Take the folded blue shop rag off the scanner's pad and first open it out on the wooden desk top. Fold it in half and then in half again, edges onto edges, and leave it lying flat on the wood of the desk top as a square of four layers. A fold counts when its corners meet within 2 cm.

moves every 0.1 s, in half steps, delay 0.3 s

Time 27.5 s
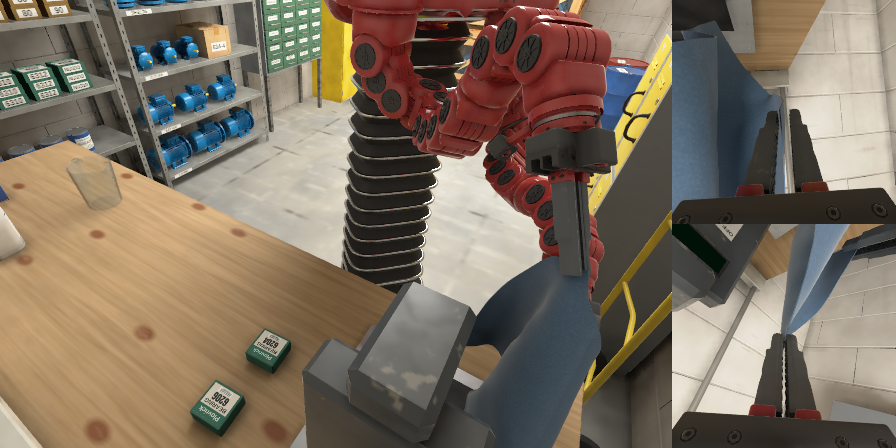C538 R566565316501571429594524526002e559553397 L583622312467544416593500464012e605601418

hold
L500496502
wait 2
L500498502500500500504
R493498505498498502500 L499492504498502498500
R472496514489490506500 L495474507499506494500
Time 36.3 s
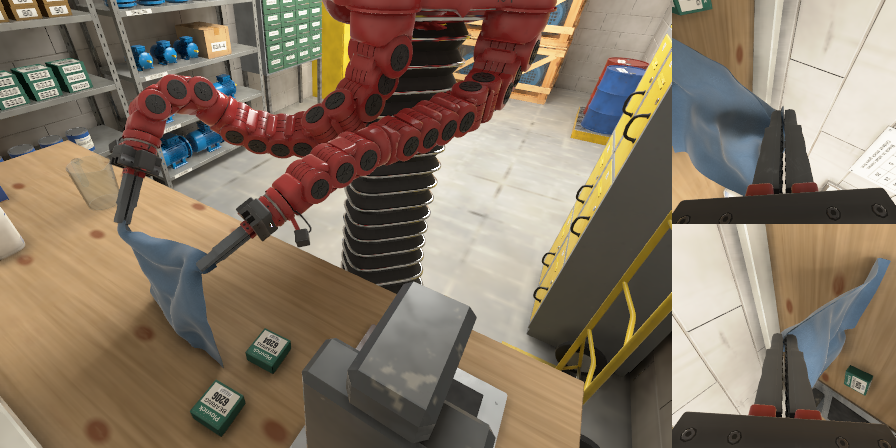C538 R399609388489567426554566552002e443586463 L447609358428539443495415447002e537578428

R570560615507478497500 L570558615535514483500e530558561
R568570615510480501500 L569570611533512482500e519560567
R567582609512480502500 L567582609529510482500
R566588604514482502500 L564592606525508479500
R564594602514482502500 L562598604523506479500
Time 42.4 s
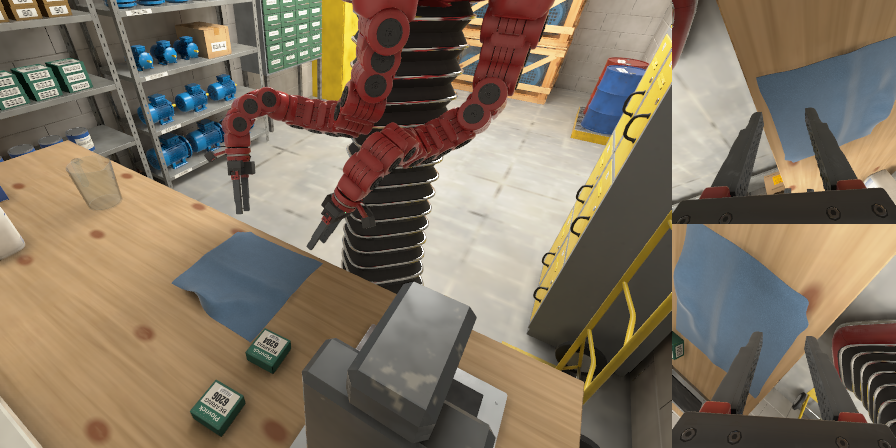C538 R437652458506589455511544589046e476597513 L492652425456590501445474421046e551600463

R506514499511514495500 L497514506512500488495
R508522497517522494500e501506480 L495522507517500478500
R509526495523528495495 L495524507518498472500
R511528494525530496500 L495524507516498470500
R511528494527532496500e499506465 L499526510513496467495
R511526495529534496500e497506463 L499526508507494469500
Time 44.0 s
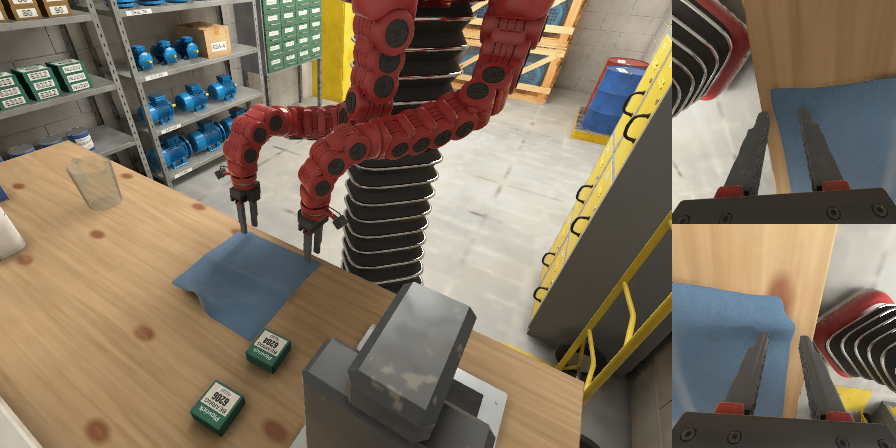C538 R441666455498600494552506585033e474599497 L489666427496600500447498415032e536586448

L502498502
hold
hold
L502498502
R500500502 L502500502
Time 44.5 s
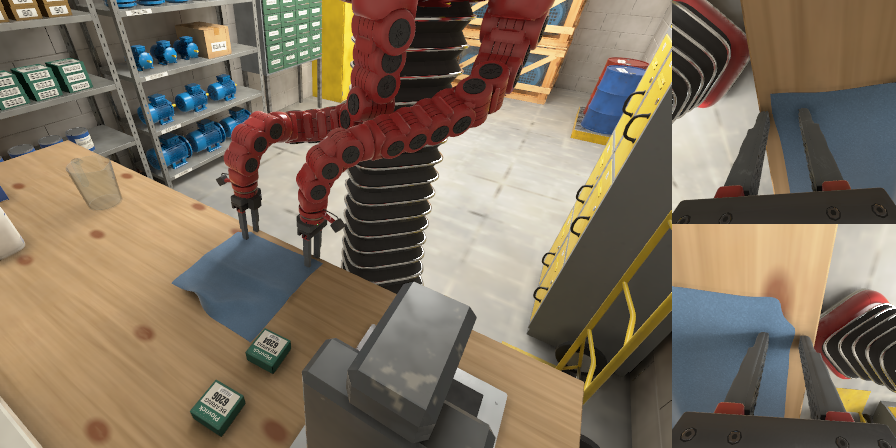C538 R441670455498600497553504585033e474601495 L489670428498600497447496415032e534586448

R502502502 L502502502
R502504502 L502504502
R502504502 L502504502
L502504502
R500504502500500500493 L502504500500500500494
R498502498 L500502498
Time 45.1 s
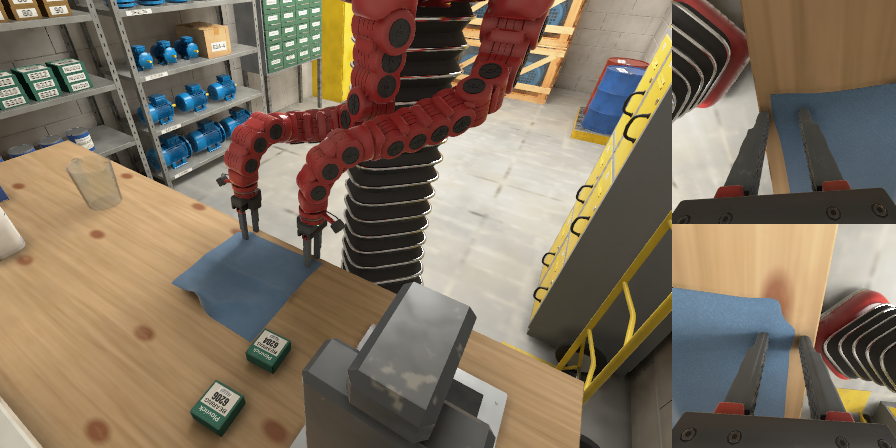C538 R441671455498600497553504585033e475601495 L489671428498600497447496415032e534586448

R497502495 L499502496498500500493
R497502493498500500500 L497502495498500500493
R497502493498500500493 L497502495498500502500
R497502493 L499504496498500502493
R497502493498500502493 L499504494
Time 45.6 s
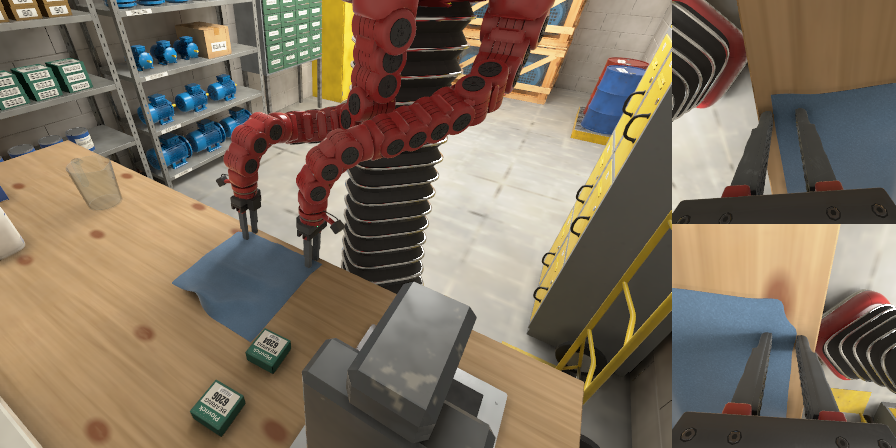C538 R441671455498600497553504585026e474602495 L489671427498600497447496415021e533585448

R495500491 L499504494500500500494
R495502491498500500493 L499504494
R495502491 L499506494500500498495
R495502491500500500495 L499504496
hold
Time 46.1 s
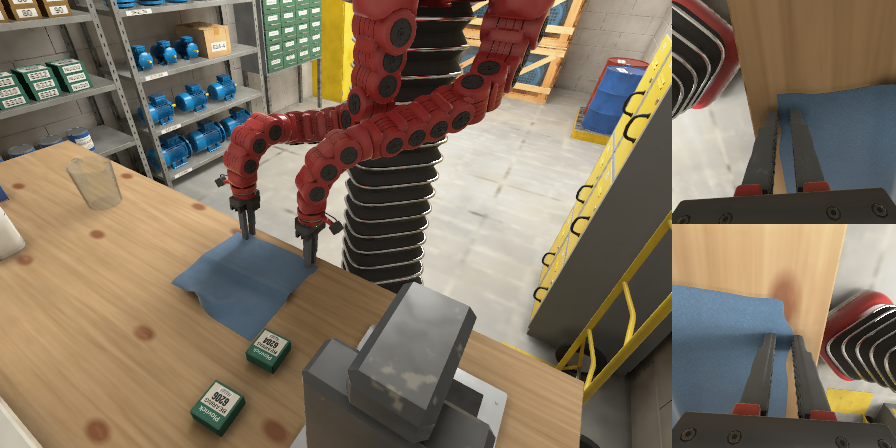C538 R440671454497600496553505585015e474602494 L488671425497600495447494416013e533584447

R499502496500500500497 L500502500500500500496
L502502500500500500497
R500502500500500500497 L504502501500500500497
hold
hold
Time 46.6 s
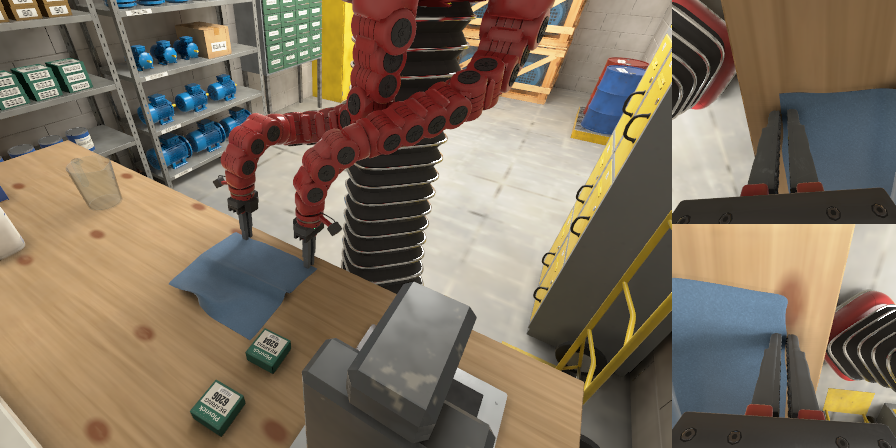C538 R439671452497600496553505585005e473602493 L487671424497600495447494416007e531582446

L504504503
hold
L504504503500500500497
L504504503500500500504
L504504503500500500490
hold
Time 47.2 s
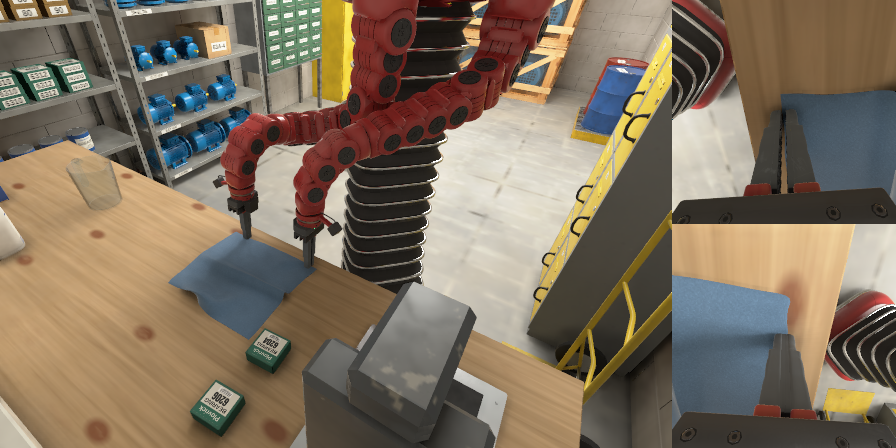C538 R439671452497600496553505585000e473602493 L487671424497600495447494416004e531582446

hold
R499496496496500499500 L502496500511496506500
R497488490494502499500 L501490496520494513500
R496484483494502497500 L497486490527494520500
R497484479 L496482485527496524500
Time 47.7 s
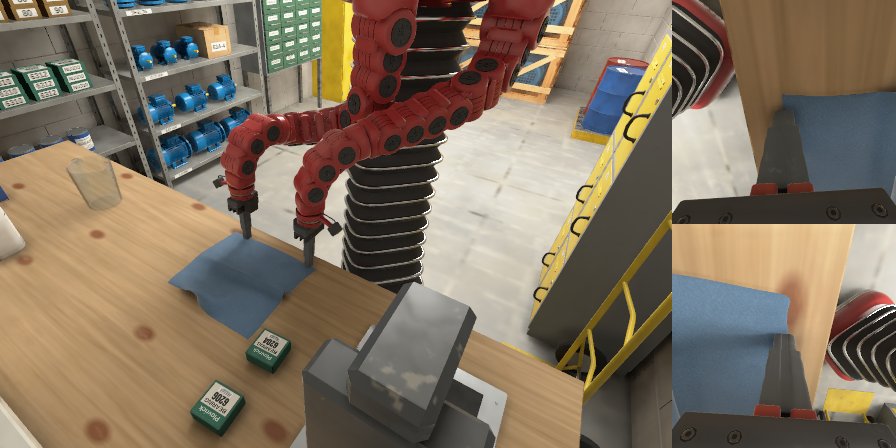C538 R439671452497600496553505585000e473602493 L487671424497600495447494415000e531583446

R496488475498500498500 L495484479523498523500
R494494473503498496500 L495490479519502523500
R494498475505498497500 L495498481513504520500
R496500483 L494498487508504513500
L497498493
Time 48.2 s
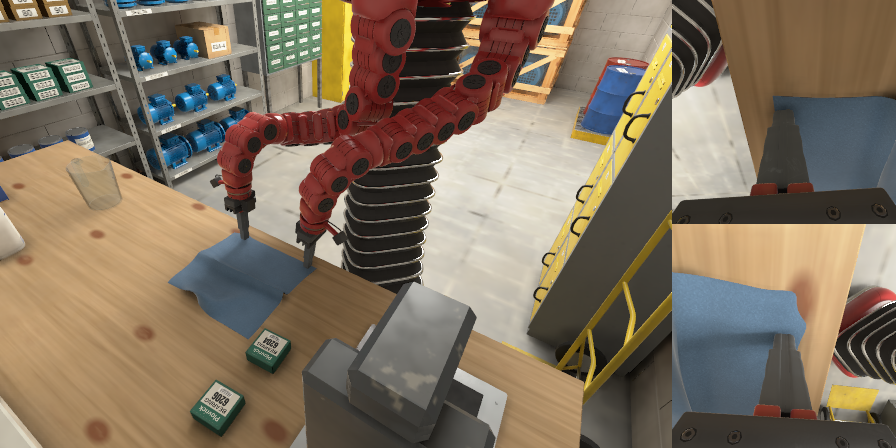C538 R438669449498600494554506584000e472601491 L486669422486599509450501414000e537584439

hold
hold
hold
R500498502
hold
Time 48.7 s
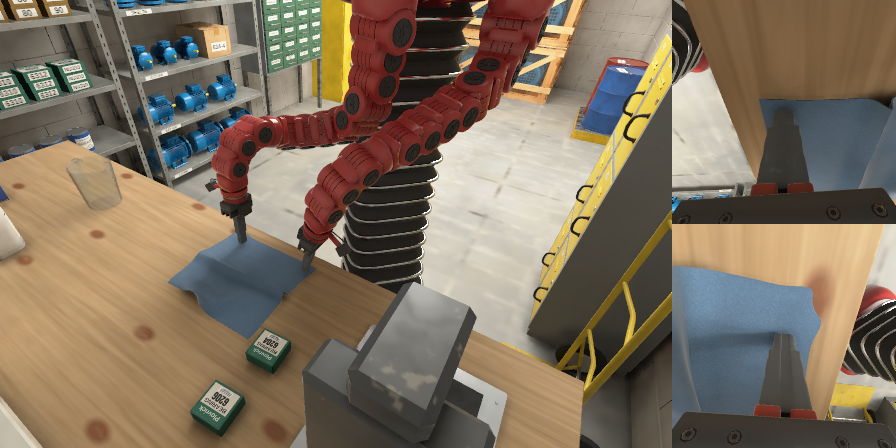C538 R437669446500600496553504585000e469602486 L485669419478596515448502415000e539583433

hold
R502506500504500501500 L500502498501502506500
R502512500508500499500 L499508496501502510500
R505512505 L502510498
R508506511 L507506507
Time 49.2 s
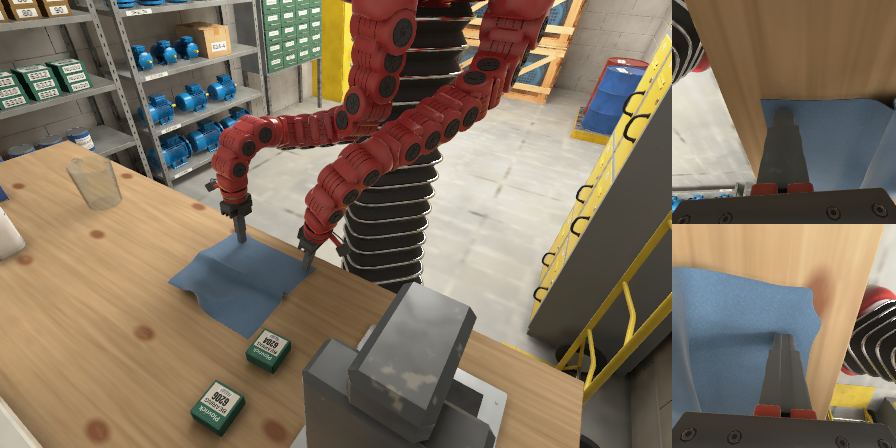C538 R437669446500600496553504585000e469602486 L485669419478596515448502415000e539583433

R517500525 L515500520499502504500e529548524
R523500538502500500500 L521500537e532560545
R529500549 L528500546
R535500553 L530500555
R535500553 L533500553500498500500
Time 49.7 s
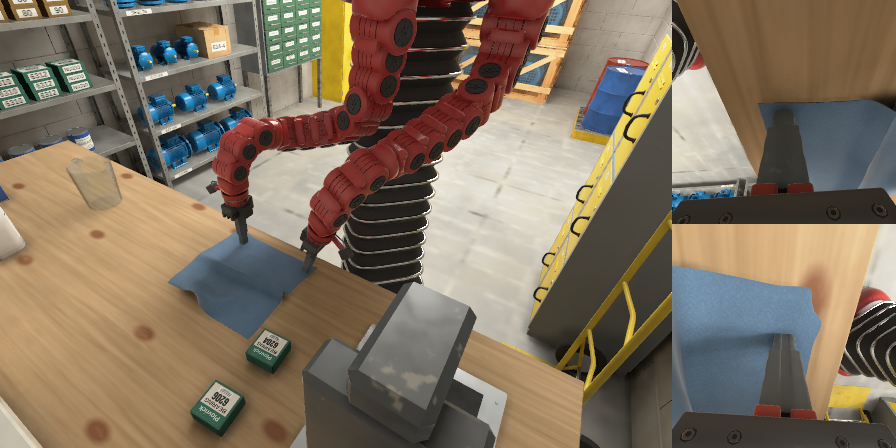C538 R438671447500600500553500585000e469602485 L486670420474595516447500415000e542588434

R531500549 L530500547
R523500538 L523500536
R516498527498498500507 L517498525500500500510
R510488516492494503500e520502529 L510490516493504503507
R506476511485488508516e527498540 L505478507485506508516
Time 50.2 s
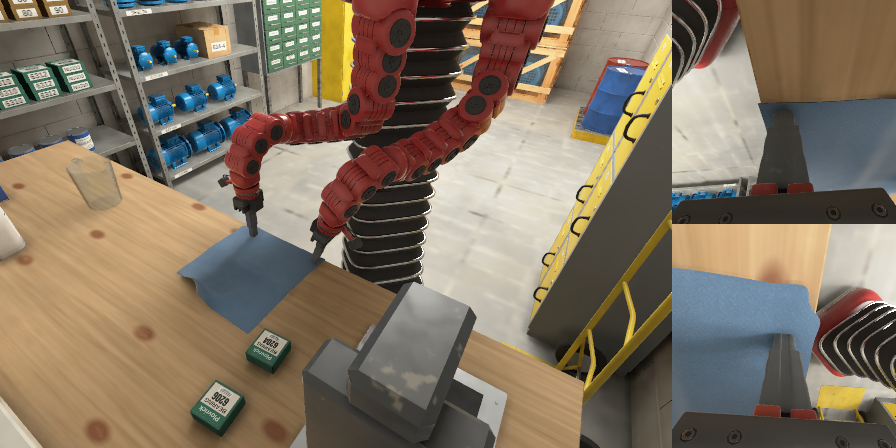C538 R444671456500600500553500585000e474602494 L491670429473595516447499415000e548600447

R505466509474480512500e540496558 L503470505474510514500
R505466511465476515510e555500570 L507468507465514517520
R506470515461474517500e566506576 L509472509461516521500
R506478515457476518500e577522572 L511478510458518522500
R507484519455480518500e581528568 L511484508456518524500
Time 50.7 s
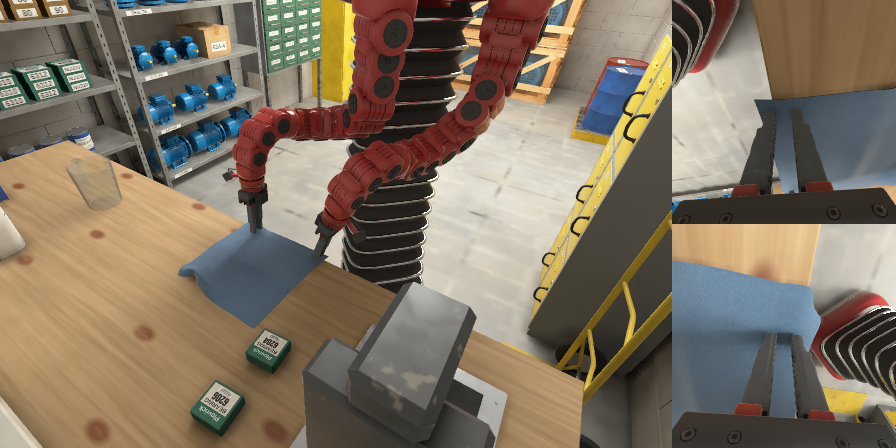C538 R445668459496600492548509587023e479601501 L492668431470595510445491417023e550605456

R507488519453484517500 L513490508456518524500
R507490519453488517500 L513492510454518524500
R509494522455494518503 L512494512454518524503
R511498524455500518500 L514498514454516524500
R512502526455506518500 L516502516454516524500
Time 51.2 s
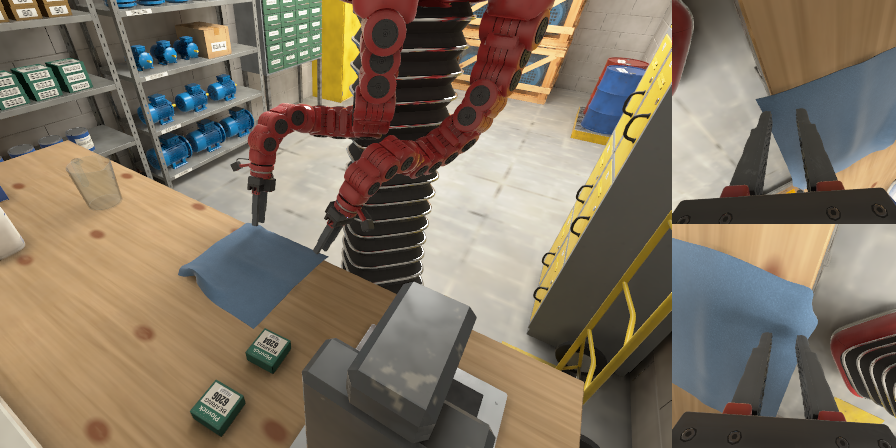C538 R446665461489593465533537587026e492604514 L494664432456589490439462430026e557613472

R510506528455512518500e596558506 L519508521454516524500
R510514526457516520500e595570487 L517512521456518526500
R507524521459518520500e588568480 L516526516458518524500
R506534513465518519500e574562476 L511532510460516523500
R503528507476514515500 L507528505471510516500
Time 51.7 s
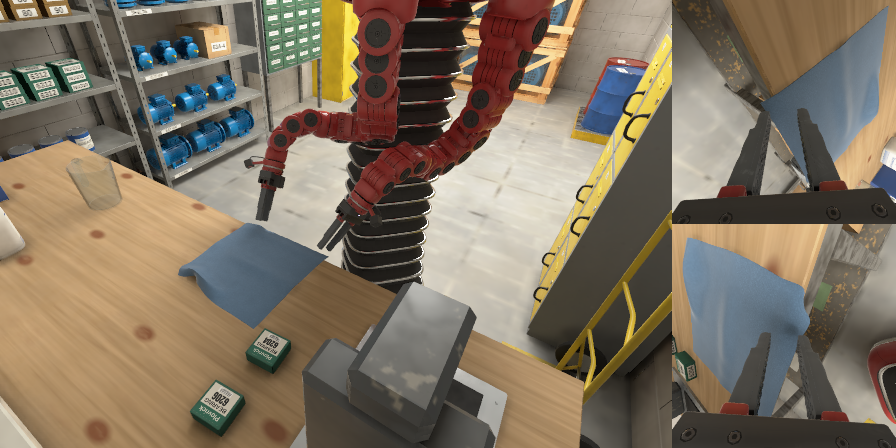C538 R448665466477575438528566570029e512614520 L497665436440574471441434454029e575625488

R501518504487510508500 L504516501
hold
hold
hold
hold
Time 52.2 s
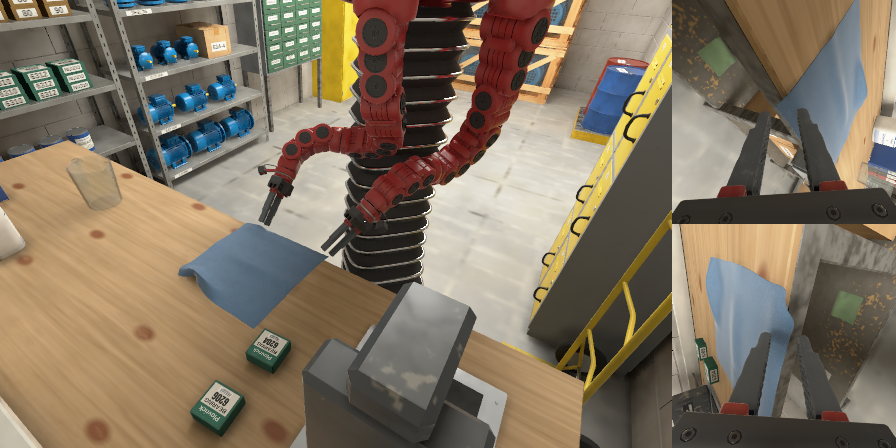C538 R449669468466562429527579556029e521622517 L499670437431562463445422470029e584631492

R492506497 L492504499
R483510490 L483510493
R477512478 L473510488
R478506471500500500493 L470508486500500500493
R484494473 L474492486
R491482480 L481480489
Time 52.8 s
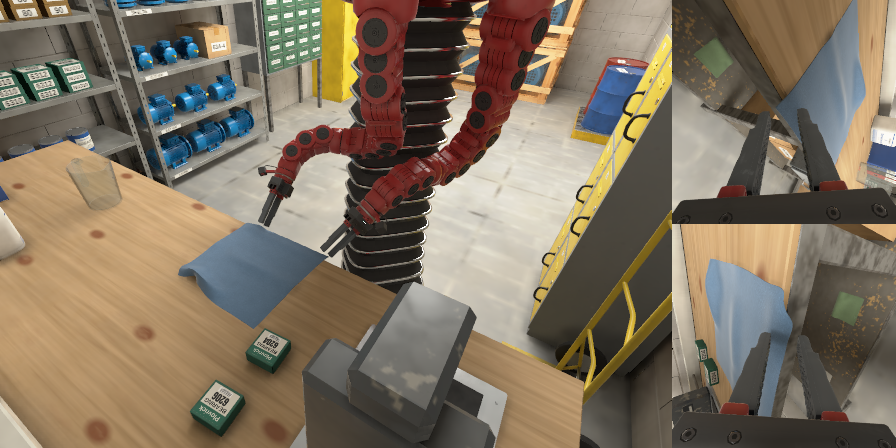C538 R448670467465561429527579555029e521623516 L498670436430562463446421471029e584631492

R494478489500500500493 L489474492
R497478492 L490478497500500502493
R495482491500500500494 L490482497
R495486491 L490488497500502500494
L492492497
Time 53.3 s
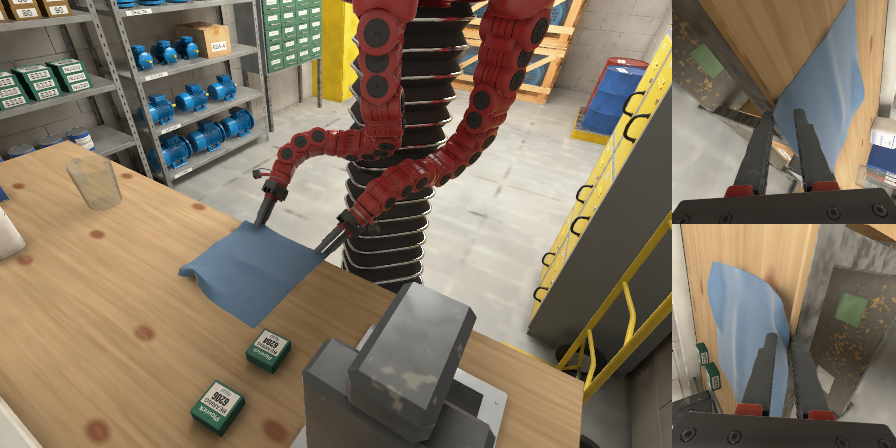C538 R445670463465562429527579555015e518623515 L493670434431562463446421471022e580631489

hold
L500498500500500500500
R502496500500500500497 L502498500500500500497
hold
R502498500500500500497 L502498500500500500497
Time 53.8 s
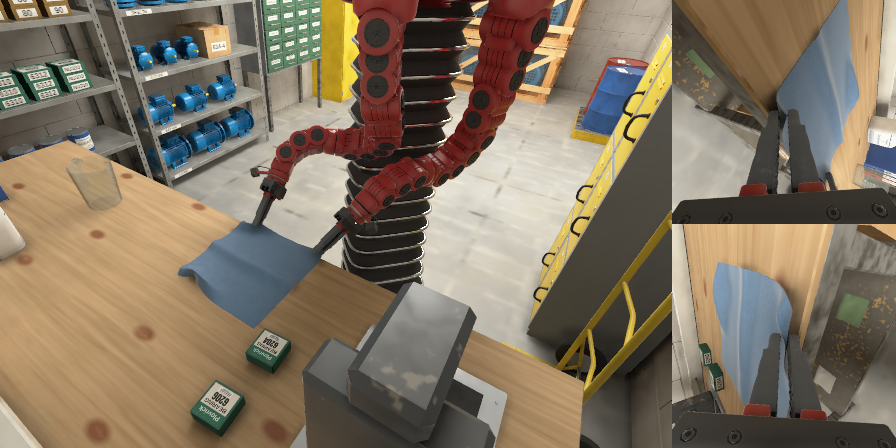C538 R444668461466562429527579556008e517623515 L491668433430562463446421471008e579630488

hold
L502498502
R500498500498500500504 L502498502500500500504
hold
hold
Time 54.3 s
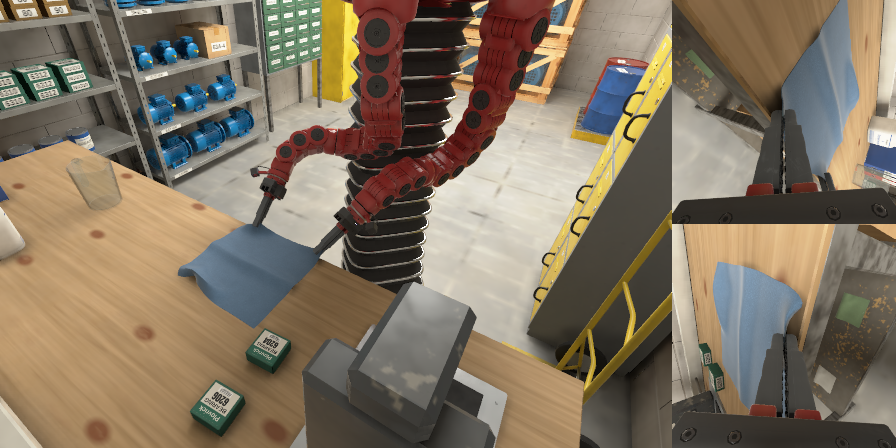C538 R444668461466562429527578556002e517623515 L491668433430562463446421471002e579630488

R502498502
hold
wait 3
R490474484502494500500 L490476484499500506500
R481450467504488499500 L479452467501498510500
R467424447503488496500 L466426445498498512500
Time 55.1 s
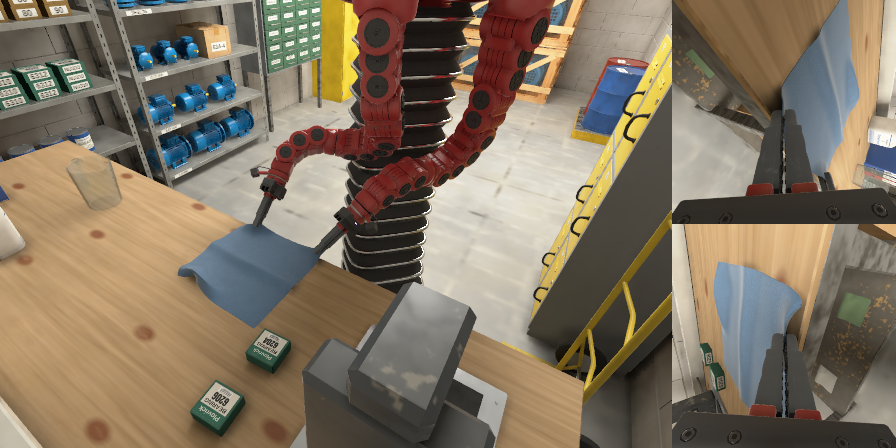C538 R444668461466561429528579555002e517623515 L491668433430562464446421471002e579630488

R459410433501490496500 L457412433
R455404423 L451400420497500508500
R450396414497498495500 L446392413495498505500
R445388407 L446388409495498503500
R443386407 L443384407496496501500
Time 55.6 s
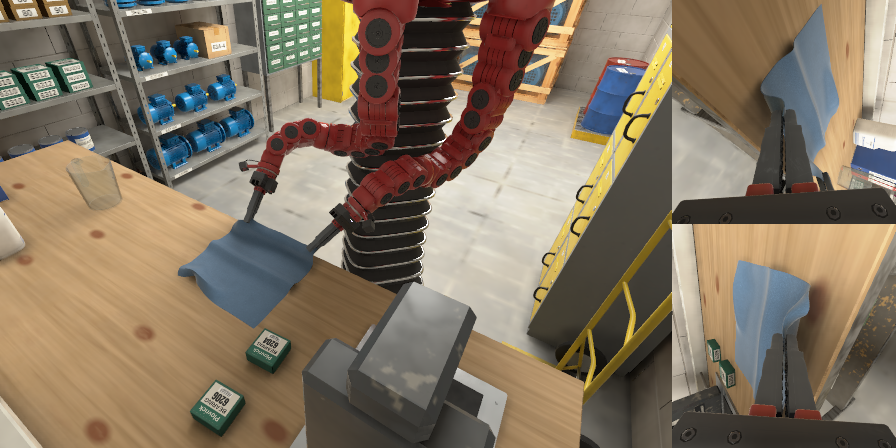C538 R438656452471563428526577558002e506618514 L485656424427557463450418471002e573626480

R443388407500502500500 L445386405496496501500
R443386405 L445386405
R445386405502504502500 L445386405497498504500
R443386403499504504500 L445386405497498506500
R441388403499506504500 L443386403497498506500
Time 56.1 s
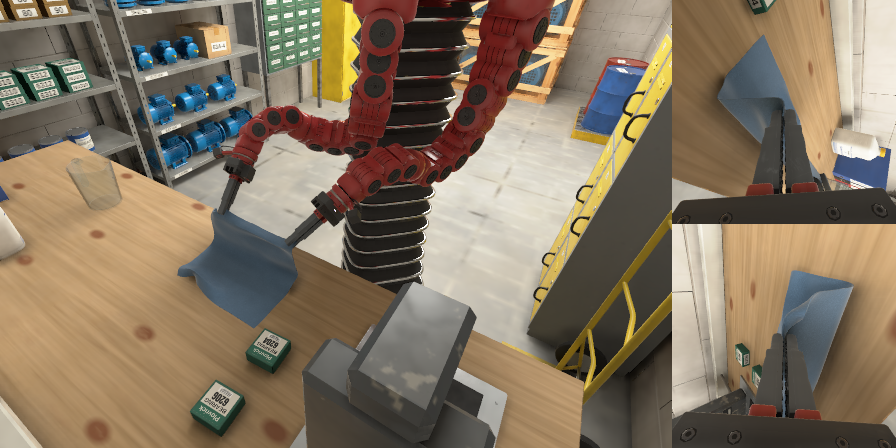C538 R428638436472563428527577557002e490613509 L475638408427555460452417473002e563617467

R440390400499506506500 L441390403495498507500
R440392400499506506500 L439390402495498507500
R440392398497506508500 L439392402495498509500
R440396400497506508500 L441394403494498511500
R441402403495506507500 L443400405494498511500
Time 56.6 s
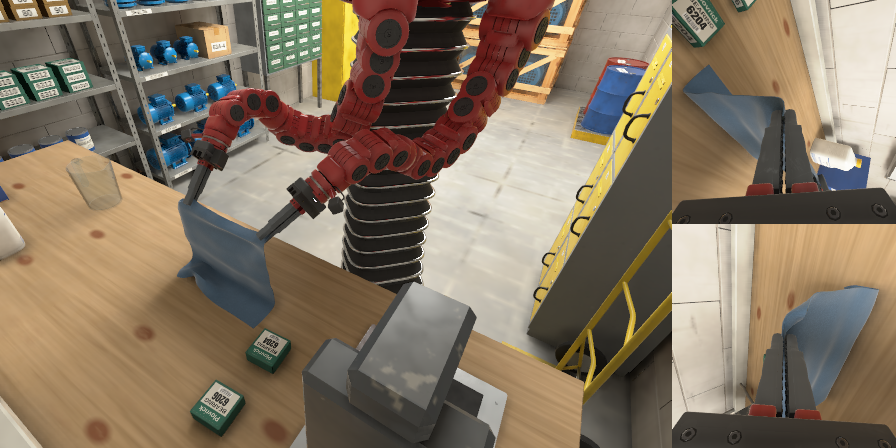C538 R417617418469563429527577557002e471602497 L464618389426553458455415473002e551601450

R444420409497508504500 L446420411494496513500
R449440416 L451442420494494511500
R458458429500506502500 L459462433492492511500
R464474442500506500500 L466472445491490509500
R470480453 L472478456491490509500
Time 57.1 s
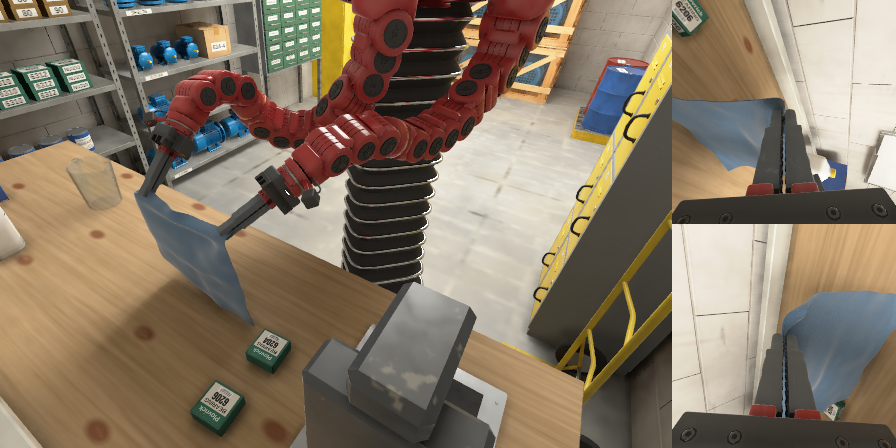C538 R405600399465561429527579555002e456589479 L452600370423546456461411476002e542582434

R478486469 L482486469491490505500
L494490483
hold
hold
hold
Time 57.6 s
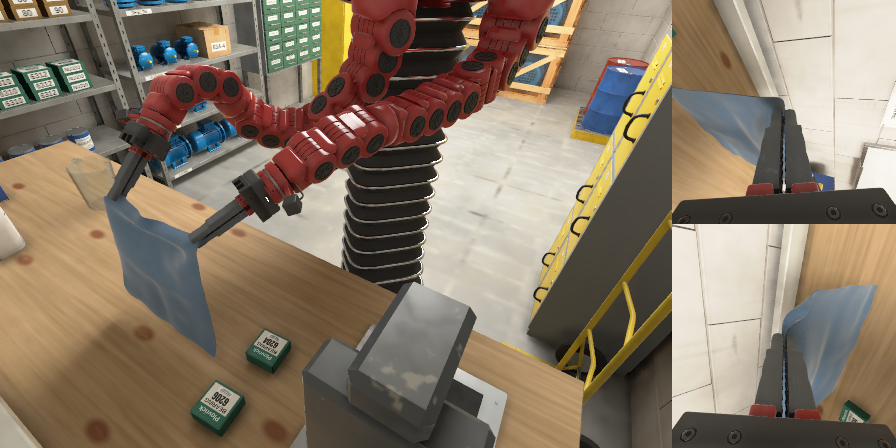C538 R398596388463562430529579555002e451583466 L445596360423539450467408478002e537566427

hold
hold
hold
R501496504
L505496509
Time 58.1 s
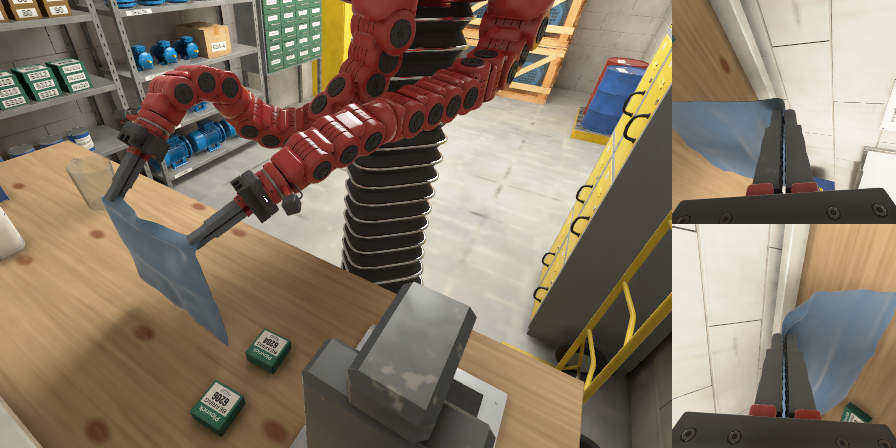C538 R398596388463561430528579554002e451583465 L445596359424539448467408478002e536564427

hold
R501496504
R501496504 L503496507500500502500
hold
hold
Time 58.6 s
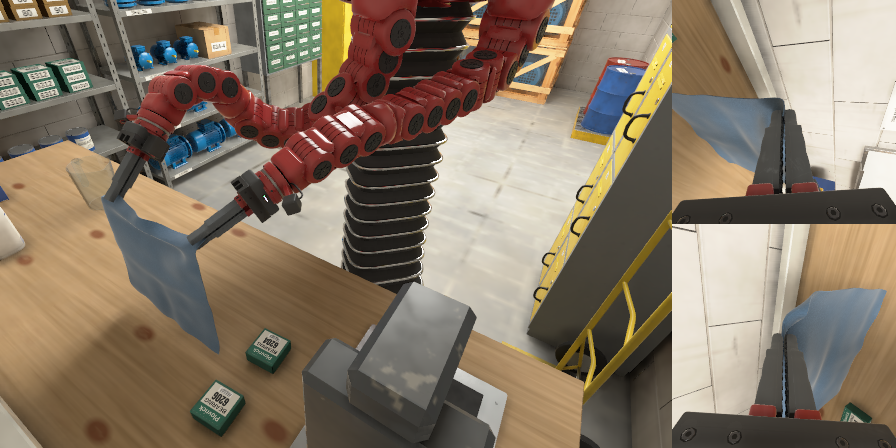C538 R398596388463561430528579555002e451583465 L445596360424539448467408478002e536565427

hold
hold
hold
hold
hold
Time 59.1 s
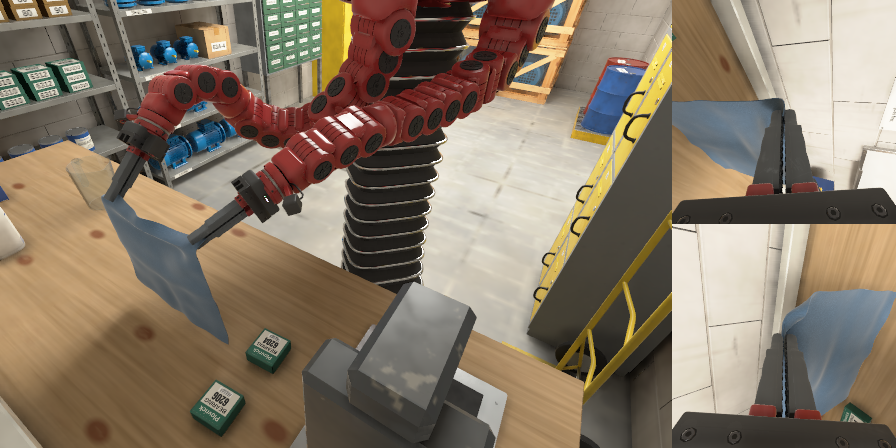C538 R398596388463561430528579555002e450583465 L445596360424539448468408478002e536566427

hold
hold
hold
hold
hold
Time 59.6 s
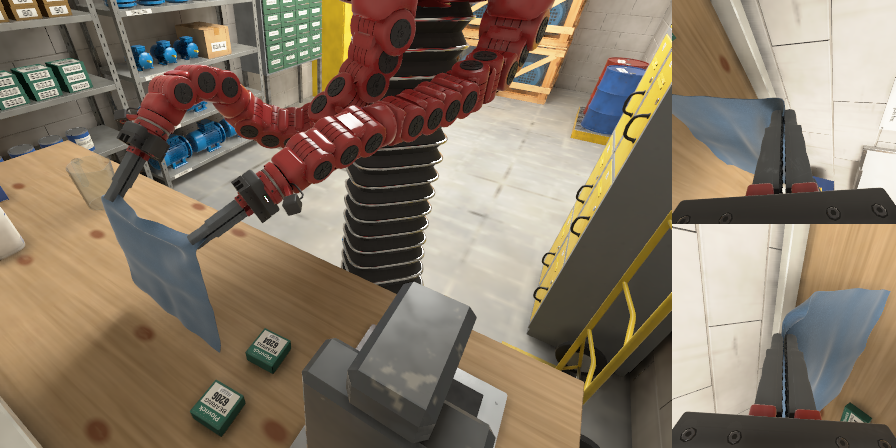C538 R398596388463561430528579555002e450583465 L445596360424539448468408478002e536566427

hold
hold
hold
hold
hold
